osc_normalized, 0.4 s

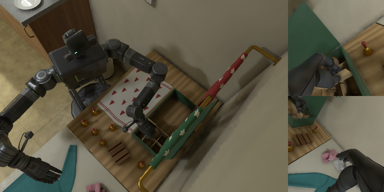R 520 -381 1062, 0 0 -100, 85 52 0, 96, tips 15 -12 123, 21 106 124, 4 106 125, -13 107 122, -28 104 102. L 607 125 895, 2 1 -100, -94 -33 -2, 0, tips 16 -40 125, 24 -53 126, 7 -55 125, -10 -43 56, -22 -42 51. Base. Camera 784 -97 2052, -32 28 -91, 54 84 7

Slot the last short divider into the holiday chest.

[0.000, 0.000, 0.000, 0.000, 0.000, 0.000, -1.00, 0.000, 0.000, 0.000, 0.000, 0.000, 0.000, 0.000, 0.000, 0.000, 0.000, 0.000, 0.000, 0.000, 0.000, 0.000, -0.002, -0.001, -0.025, 0.000, 0.000, 0.000, 1.00, 0.000, 0.000, 0.000, 0.000, 0.000, 0.000, 0.000, 0.000, 0.000, 0.000, 0.000, 0.000, 0.000, 0.000, 0.000, 0.000, 0.000, 0.000]
